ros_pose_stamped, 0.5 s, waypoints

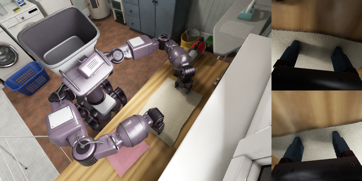R 731 19 16, 0 0 -100, -100 3 0, 70. L 719 371 16, 0 0 -100, 100 -3 0, 79. Camera 879 -204 820, -43 37 -82, 76 64 -11
right_pose: {position: {x: 0.7308, y: 0.0195, z: 0.0162}, orientation: {x: 0.696, y: -0.718, z: -0.001, w: 0.001}}
right_gripper: {position: 0.0700}
left_pose: {position: {x: 0.7188, y: 0.3711, z: 0.0164}, orientation: {x: 0.716, y: 0.698, z: 0.002, w: 0.000}}
left_gripper: {position: 0.0790}

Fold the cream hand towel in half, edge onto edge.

right_pose: {position: {x: 0.7313, y: 0.0155, z: 0.0146}, orientation: {x: 0.696, y: -0.718, z: 0.000, w: 0.002}}
right_gripper: {position: 0.0592}
left_pose: {position: {x: 0.7185, y: 0.3674, z: 0.0146}, orientation: {x: 0.716, y: 0.698, z: 0.000, w: 0.002}}
left_gripper: {position: 0.0592}
